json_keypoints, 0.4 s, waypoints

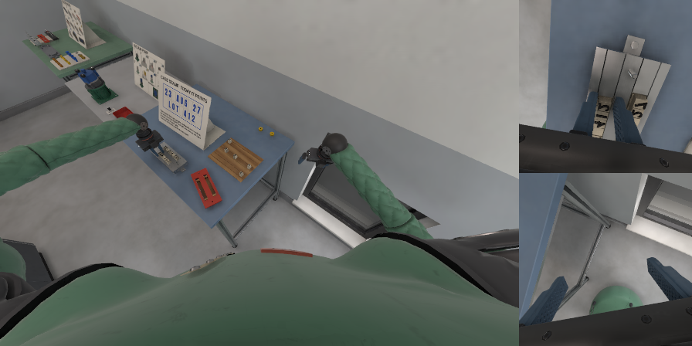R 583 -309 107, 28 8 -96, -18 -98 -13, 110. L 786 488 38, 0 0 -100, 69 -72 0, 23. Base. Camera 130 -5 799, 52 -5 -85, -10 -99 0
{"right": {"points": [549.9, -318.4, 222.3, 594.7, -245.4, 116.1, 571.7, -372.1, 98.7]}, "left": {"points": [785.7, 488.0, 158.4, 800.5, 472.5, 38.4, 770.6, 503.7, 38.4]}, "base": [0.0, 0.0, 0.000]}

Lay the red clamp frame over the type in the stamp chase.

{"right": {"points": [550.4, -318.7, 222.0, 595.2, -245.4, 115.9, 572.1, -372.2, 98.4]}, "left": {"points": [761.9, 460.1, 195.7, 788.0, 430.8, 75.7, 735.3, 489.2, 75.7]}, "base": [0.0, 0.1, 0.000]}
